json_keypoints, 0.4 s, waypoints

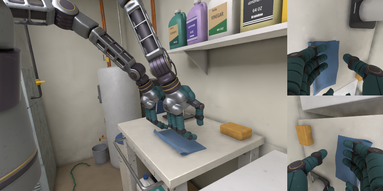R 574 -593 110, 33 -33 -88, -62 63 -47, 54, tips 0 -43 232, 37 40 235, 0 40 235, -37 40 235. L 715 -430 94, 33 -34 -88, 63 -62 47, 54, tips 0 43 232, 37 -40 235, 0 -40 234, -37 -40 235. Camera -174 -634 424, 92 35 -18, 34 -94 -9
{"right": {"points": [535.3, -553.3, 216.2, 597.5, -616.8, 127.6, 551.3, -570.1, 92.8], "thumb": [0.0, -42.7, 232.2], "index": [36.8, 40.0, 234.9], "middle": [0.0, 40.0, 234.8], "ring": [-36.8, 39.8, 234.7]}, "left": {"points": [674.8, -389.3, 199.4, 738.0, -452.6, 111.3, 691.5, -406.5, 76.1], "thumb": [0.0, 42.8, 232.2], "index": [36.8, -40.3, 234.7], "middle": [0.0, -39.8, 234.4], "ring": [-36.8, -39.7, 234.6]}}

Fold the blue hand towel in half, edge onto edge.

{"right": {"points": [534.8, -552.6, 215.8, 597.5, -617.1, 128.1, 551.2, -570.3, 92.5], "thumb": [0.0, -42.5, 232.0], "index": [36.9, 40.2, 234.8], "middle": [0.0, 40.1, 234.7], "ring": [-36.9, 40.7, 234.6]}, "left": {"points": [646.0, -370.7, 169.6, 710.0, -434.0, 82.0, 663.8, -387.9, 46.5], "thumb": [0.0, 42.5, 232.0], "index": [36.9, -40.4, 234.6], "middle": [0.0, -39.8, 234.2], "ring": [-36.9, -40.7, 234.5]}}
